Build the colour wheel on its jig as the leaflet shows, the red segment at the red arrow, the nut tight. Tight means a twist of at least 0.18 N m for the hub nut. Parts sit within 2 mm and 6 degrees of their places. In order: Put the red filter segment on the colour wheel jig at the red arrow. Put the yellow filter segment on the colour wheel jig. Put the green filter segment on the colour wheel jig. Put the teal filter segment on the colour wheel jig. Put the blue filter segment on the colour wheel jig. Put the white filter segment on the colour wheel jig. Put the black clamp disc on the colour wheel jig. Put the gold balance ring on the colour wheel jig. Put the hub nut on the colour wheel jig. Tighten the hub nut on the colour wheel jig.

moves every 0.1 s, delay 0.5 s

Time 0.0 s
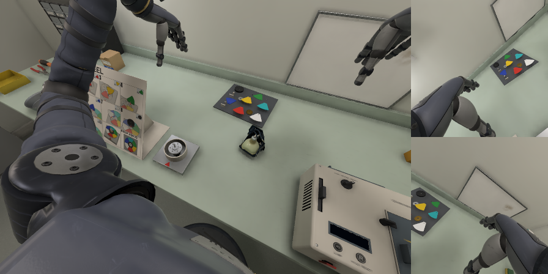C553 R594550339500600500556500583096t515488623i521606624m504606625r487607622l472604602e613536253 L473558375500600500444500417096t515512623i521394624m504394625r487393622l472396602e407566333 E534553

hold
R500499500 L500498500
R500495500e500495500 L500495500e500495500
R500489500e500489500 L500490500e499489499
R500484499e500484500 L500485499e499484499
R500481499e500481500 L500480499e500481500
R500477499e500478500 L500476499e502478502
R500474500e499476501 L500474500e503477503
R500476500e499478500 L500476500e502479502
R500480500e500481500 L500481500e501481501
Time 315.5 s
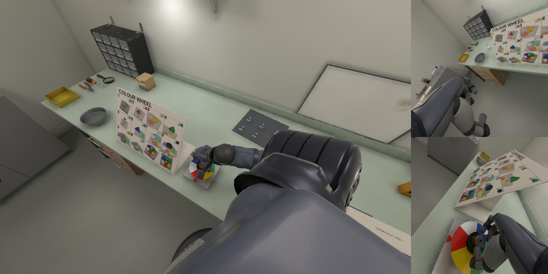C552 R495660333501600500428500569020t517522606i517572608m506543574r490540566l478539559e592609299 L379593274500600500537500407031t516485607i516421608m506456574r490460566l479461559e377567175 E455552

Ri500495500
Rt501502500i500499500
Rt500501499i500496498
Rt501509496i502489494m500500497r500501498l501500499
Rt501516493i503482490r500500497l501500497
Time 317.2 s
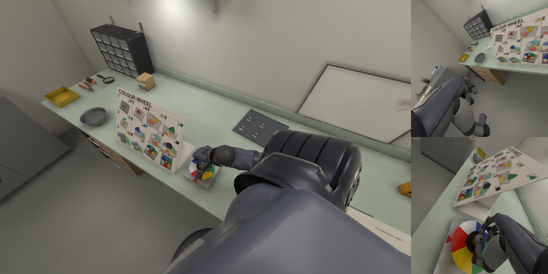C552 R496660332500600500435500576010t516529607i519564609m506544566r491540559l479540554e591610297 L379593274500600500537500407031t516485607i516421608m506456574r490460566l479461559e377567175 E455552

R501500500500509500500
R501500500500509500500
R501500500500509500500r500502499
R501500500500509500500
R501500500500509500500
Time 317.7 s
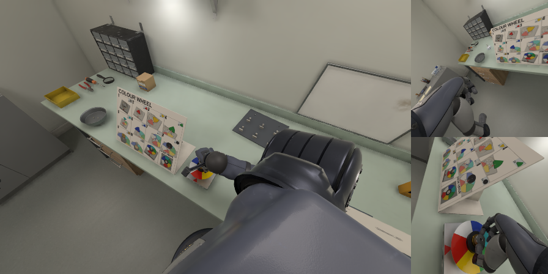C552 R496660332500600500465500594010t515529607i517564609m506544563r490541556l478542551e582621284 L379593274500600500537500407031t516485607i516421608m506456574r490460566l479461559e377567175 E455552

R501500500500509500500
R501500500500509500500
R501500500500509500500
R501500500500510500500
R501500500500510499500
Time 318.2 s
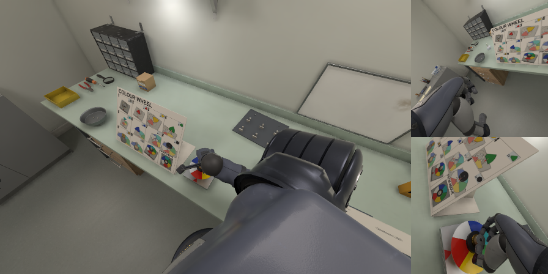C552 R496660332500600500480500598011t515529607i517564609m506545563r490543556l478542551e576625280 L379593274500600500537500407031t516485607i516421608m506456574r490460566l479461559e377567175 E455552

R501500500500509499500e489504497
R501500500500509500500
R501500500500509500500
R501500499500509500500
R501500499500509500500
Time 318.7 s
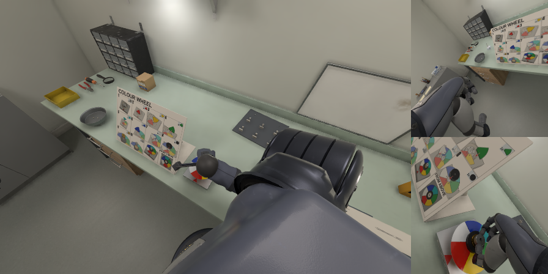C552 R496660332500600500496500600011t515529607i517564609m506545563r490543556l478542551e570628276 L379593274500600500537500407031t516485607i516421608m506456574r490460566l479461559e377567175 E455552

R501500499500506500500t507520489
hold
hold
R501500500500500500500
hold
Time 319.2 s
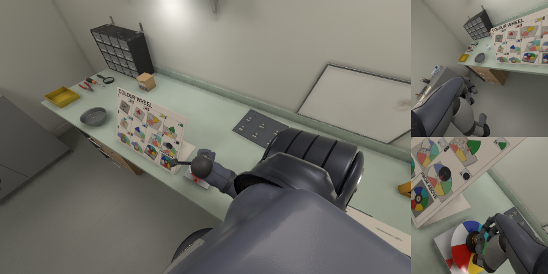C552 R496660332501600500510500600010t514529607i517564609m506545563r490543556l478542551e565630273 L379593274500600500537500407031t516485607i516421608m506456574r490460566l479461559e377567175 E455552

hold
hold
hold
Rt505513495i503487494
Rt501502499i501497499
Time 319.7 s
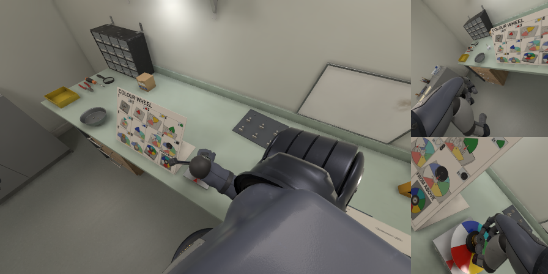C552 R496660332501600500514500599011t515529607i517564609m506545563r490543556l478542551e563631273 L379593274500600500537500407031t516485607i516421608m506456574r490460566l479461559e377567175 E455552

R500499500t500499500i500501500
Rt499497500i499503500
Rt499496500i499504500
Rt500494500i499507500m500500502r500499501l500499501
Rt501493500i499507499m500499506r500499502l500499504
Rt501496500m500498507r500498506l500499503
Rt501499499i499502499m500499507r500499504l501499506
Rt501501499m500500505r500498507l501499504
Ri500499500m500501504r500499505l500500503
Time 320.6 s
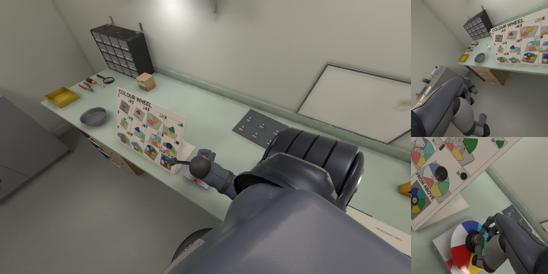C552 R496660332501600500514500599014t515527607i518566609m506545563r490543556l478542551e563631273 L379593274500600500537500407031t516485607i516421608m506456574r490460566l479461559e377567175 E455552

R500497500t501500500r500499504l500500502
R500493500r500500502
R501488500
R501483500t499495501i499506500
R500479500l501499501
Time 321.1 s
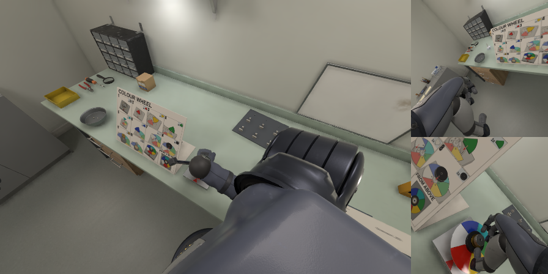C552 R496660332501600500514500599023t516521606i516574608m506543572r490541562l479540557e562631273 L379593274500600500537500407031t516485607i516421608m506456574r490460566l479461559e377567175 E455552

R502473502
R507465507t500498500
R514461513e496501522
R523465519e503498524
R529473525e510495521
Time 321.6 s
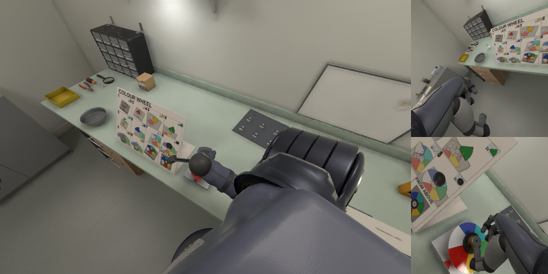C552 R496655332501600500514500599024t516520607i516574608m506544574r490540566l478540559e561632273 L379593274500600500537500407031t516485607i516421608m506456574r490460566l479461559e377567175 E455552

R531481528
R529484527
R525486522
R521488517
R517491513
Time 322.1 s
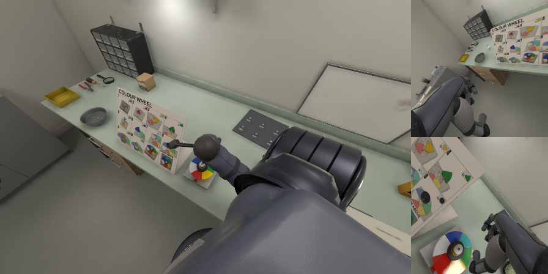C552 R500639336500600500514500599030t516516607i516579608m506544574r490540566l479539560e559632282 L379593274500600500537500407031t516485607i516421608m506456574r490460566l479461559e377567175 E455552

R513493511
R509496508
R505498505
hold
hold
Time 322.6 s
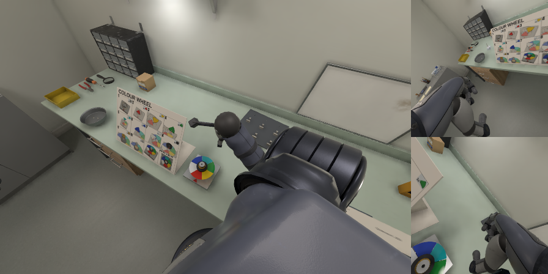C552 R515630349500600500514500599031t516515607i516579608m506544574r490540566l479539560e565629288 L379593274500600500537500407031t516485607i516421608m506456574r490460566l479461559e377567175 E455552

R500500500
hold
hold
hold
hold
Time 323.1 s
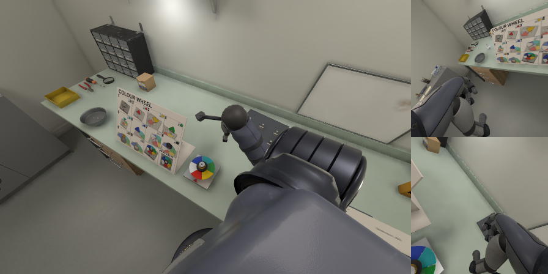C552 R520627353501600500514500599031t516515607i516579608m506544574r490540566l479539560e566628290 L379594274500600500537500407031t516485607i516421608m506456574r490460566l479461559e377567175 E455552

hold
hold
hold
hold
hold
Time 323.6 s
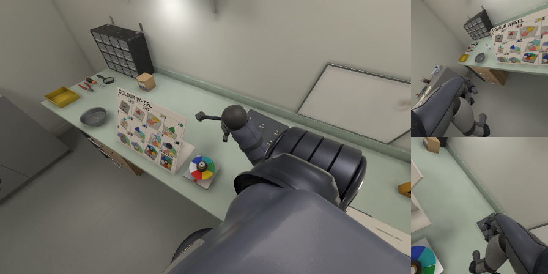C552 R520627354501600500514500599031t516515607i516579608m506544574r490540566l479539560e566628290 L379593274500600500537500407031t516485607i516421608m506456574r490460566l479461559e377567175 E455552

hold
hold
hold
hold
hold
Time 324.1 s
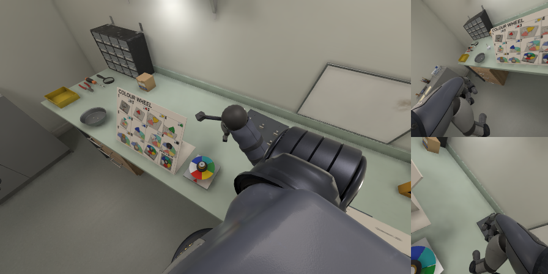C552 R520627354501600500514500599031t516515607i516579608m506544574r490540566l479539560e566628290 L379594274500600500537500407031t516485607i516421608m506456574r490460566l479461559e377567175 E455552

done
